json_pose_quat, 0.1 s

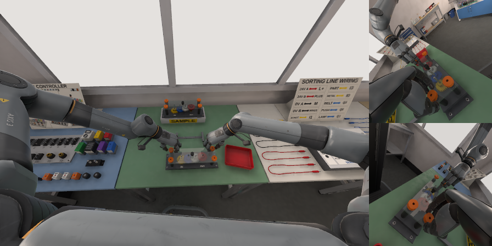R 444 -131 902, -1 -1 -100, -17 99 -1, 20, tips 16 28 124, 25 65 125, 6 65 124, -13 40 62. L 423 94 902, 1 1 -100, -2 100 1, 31, tips 18 -22 124, 26 -70 124, 6 -68 124, -13 -41 59. Base. Camera 125 4 1506, 62 4 -78, 6 -100 0
{"right": {"position": [0.444, -0.131, 0.902], "rotation": [0.004, 0.086, -0.996, 0.006], "gripper": 0.020, "thumb": [0.016, 0.028, 0.124], "index": [0.025, 0.065, 0.125], "middle": [0.006, 0.065, 0.124], "ring": [-0.013, 0.040, 0.062]}, "left": {"position": [0.423, 0.094, 0.902], "rotation": [0.008, -0.009, 1.000, 0.005], "gripper": 0.031, "thumb": [0.018, -0.022, 0.124], "index": [0.026, -0.070, 0.124], "middle": [0.006, -0.068, 0.124], "ring": [-0.013, -0.041, 0.059]}, "base": [0.000, 0.000, 0.000]}

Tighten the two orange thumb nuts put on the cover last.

{"right": {"position": [0.445, -0.130, 0.902], "rotation": [0.001, -0.092, -0.996, 0.003], "gripper": 0.005, "thumb": [0.018, 0.040, 0.121], "index": [0.024, 0.058, 0.123], "middle": [0.006, 0.061, 0.123], "ring": [-0.013, 0.040, 0.060]}, "left": {"position": [0.423, 0.093, 0.903], "rotation": [0.007, -0.184, 0.983, 0.002], "gripper": 0.032, "thumb": [0.017, -0.022, 0.124], "index": [0.025, -0.071, 0.124], "middle": [0.006, -0.071, 0.124], "ring": [-0.013, -0.040, 0.065]}}
